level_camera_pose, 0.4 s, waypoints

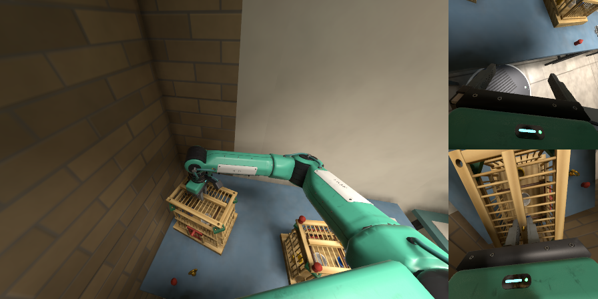R -91 552 356, 1 100 0, -44 1 -90, 15. L -25 722 -28, 60 69 41, 75 -32 -57, 110. Base. Head -10 40. Camera 810, 0 65 76, 100 0 0
R477638339501600500456501410015 L494681243560569541575468443110 B500500500 E500500

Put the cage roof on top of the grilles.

R477641339501600501457501410000
